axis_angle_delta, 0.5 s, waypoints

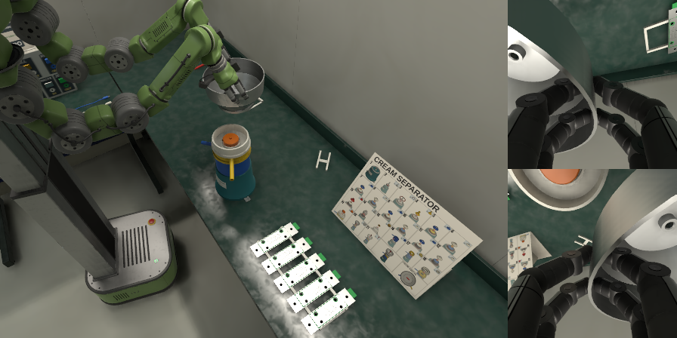R 677 -110 1206, 42 0 -91, 0 100 1, 0, tips 18 -4 146, 18 8 146, -18 7 146, -18 -6 146. L 679 107 1205, 42 0 -91, 0 100 0, 0, tips 19 5 146, 18 -8 147, -18 -7 146, -18 6 146. Base. Camera 473 -1007 1919, 17 62 -77, 96 -29 -2

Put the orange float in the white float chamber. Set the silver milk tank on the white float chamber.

right position: 0.0 0.1 0.1; rotation: -0.78 0.03 -0.63 0.2; thumb: 0.0 2.4 -1.5; index: 0.0 -3.3 -2.1; middle: 0.0 -3.2 -2.1; ring: 0.0 3.0 -2.0
left position: 0.0 0.1 0.1; rotation: -0.26 -0.96 0.07 0.1; thumb: 0.0 -2.4 -1.5; index: 0.0 3.5 -2.3; middle: 0.0 3.2 -2.1; ring: 0.0 -3.2 -2.2
base: -3.8 -0.1 -10.5
